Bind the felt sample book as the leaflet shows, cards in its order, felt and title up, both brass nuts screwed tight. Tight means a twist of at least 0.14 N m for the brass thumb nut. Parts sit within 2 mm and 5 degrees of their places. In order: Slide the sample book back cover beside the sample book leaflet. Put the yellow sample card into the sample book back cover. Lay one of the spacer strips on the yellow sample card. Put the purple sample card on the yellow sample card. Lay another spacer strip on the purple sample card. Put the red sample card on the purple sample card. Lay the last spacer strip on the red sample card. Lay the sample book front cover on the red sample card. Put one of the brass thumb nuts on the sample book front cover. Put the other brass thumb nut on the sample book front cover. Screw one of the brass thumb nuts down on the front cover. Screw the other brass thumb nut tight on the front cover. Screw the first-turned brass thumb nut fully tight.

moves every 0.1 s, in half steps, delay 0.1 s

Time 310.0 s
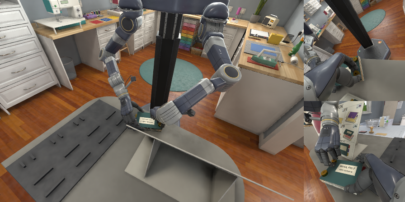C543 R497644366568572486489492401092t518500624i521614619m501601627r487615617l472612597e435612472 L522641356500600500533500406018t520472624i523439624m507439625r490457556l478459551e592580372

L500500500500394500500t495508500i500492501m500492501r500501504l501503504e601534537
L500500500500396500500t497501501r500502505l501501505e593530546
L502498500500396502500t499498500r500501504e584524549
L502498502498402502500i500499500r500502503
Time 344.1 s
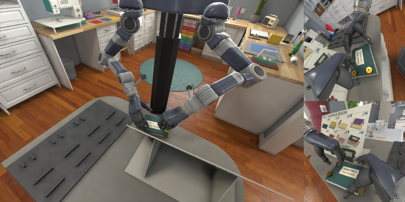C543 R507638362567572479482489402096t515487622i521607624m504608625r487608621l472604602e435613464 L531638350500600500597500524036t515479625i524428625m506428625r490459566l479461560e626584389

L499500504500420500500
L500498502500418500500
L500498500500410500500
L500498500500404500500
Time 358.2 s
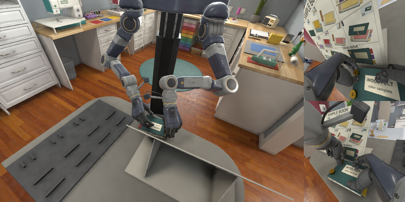C543 R511642360568570478480488403046t515515625i524577625m506576625r490540566l478539560e439616463 L529641343500600500478500598015t515469625i524439625m506439626r490460566l478461560e600600385

L500502498500578500500t501492498i499506499m500506498r500500497l501500497e577476511
Rt487496498m500501500 L500502500500596500500t501488496i499507498m500507497e589466513
Rt489498499 L500500502500600500500t501490497r500500497l501500497e584454510
Rt491499500 L500500502502598502500t500491497m499505498r500500497l501500498e569442503
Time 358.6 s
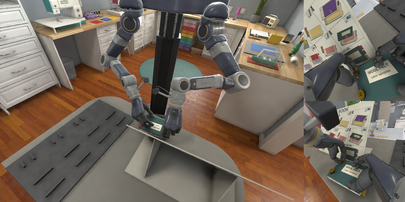C543 R511642360567571478480488403048t514514624i524577625m506577625r490540566l479539559e439616463 L529642343501600500542500591009t516466623i523443625m507442625r490460563l479461557e616593387

L499500504502594502500l500500498e552434492
Rt491500500 L499500504500584502500t500492498r500500497l500500498
L500500502500576502500r500500497l500500498
Rt491500500 L500500500500572500500
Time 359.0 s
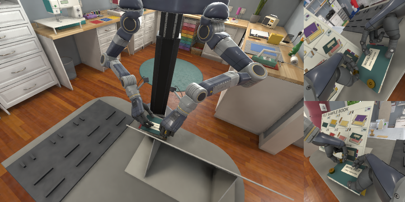C543 R511642360567571479481489403048t515514624i524577625m507578625r490540566l479539559e438616462 L529642343501600500588500548007t516465623i523443624m505442625r490460559l479461554e623580384

Rt491501500 L500500500500570500500i499504499r500499498l500499498
L498500502500548502500
Rt491501499m499499501 L498500502502520502500
Lt498492498r500499499l500499499
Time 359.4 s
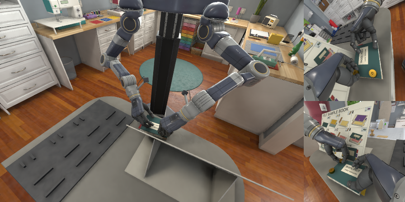C543 R511642360567571479481489402047t515515625i524577625m507578625r490540566l479539559e438616462 L529642343500600500599500516007t517465623i523443625m505443625r490459558l479460552e622579382

Rt491502499
Lt498493498i500503499
Rt491503499m499499500 Lt499497499i500501500m500502499
Rm499498500 L498498502t500501500i500499500m500499500r500501501l500501501
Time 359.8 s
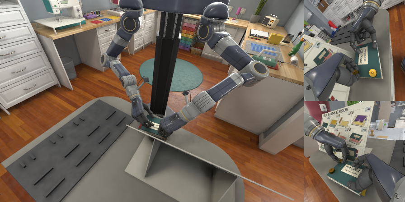C543 R511642360567571478481488403047t515515624i524577625m506578626r490540566l479539559e439616463 L529642343500600500599500516008t516466624i524443625m505443625r490459557l479459551e621579382

Rt491504499 L500498500500476500500t500502500i500498500m500498500
L502498500500448500500t501503500i500496500m500496500e517494509
L502498500498432500500t501503500i500496500m500496500e515518519
Rt492505499 L502500500498428500500t500509500i500489500m500488500r500500502l500500502e502538521
